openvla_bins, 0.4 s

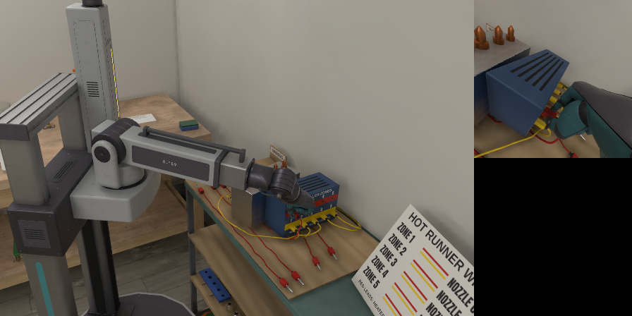R 190 188 1557, -13 77 62, 82 -27 51, 0, tips 15 43 121, 15 67 123, 7 33 70, -8 29 63, -17 31 56. Base. Camera 1884, 1 -88 -48

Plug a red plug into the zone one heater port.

126 127 129 128 128 128 1 128 128 128 128 128 128 128 128 128 128 128 128 128 128 128 128 128 128
